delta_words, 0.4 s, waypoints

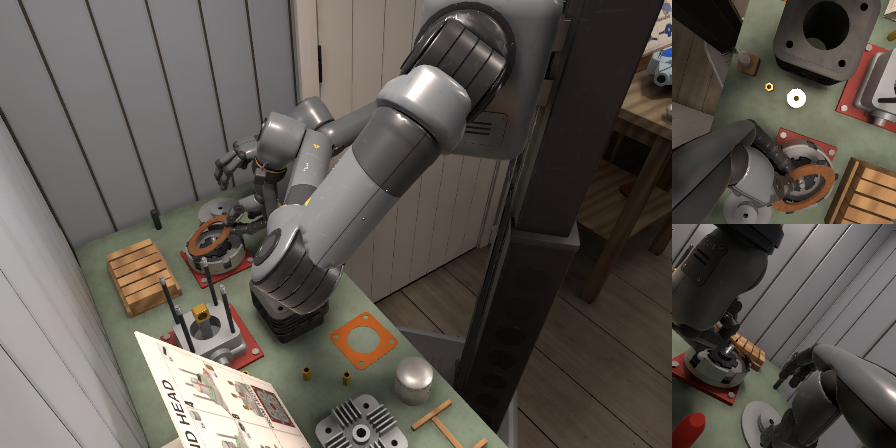R -223 654 876, -45 87 -20, -79 -50 -35, 64, tips 17 6 124, 27 86 125, 6 87 125, -13 40 67. L -218 649 736, -86 51 -4, -51 -86 -1, 0, tips 16 -39 123, 24 -53 125, 6 -53 124, -14 -43 57. Base. Camera 743, -1 66 75, 100 2 0

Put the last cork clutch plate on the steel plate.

R right 0 open 1t500499500i500500500r500501499 L right 1 down 3 near 1 tipaway 0t505474488i499516493m500512493r500500500 B500500500
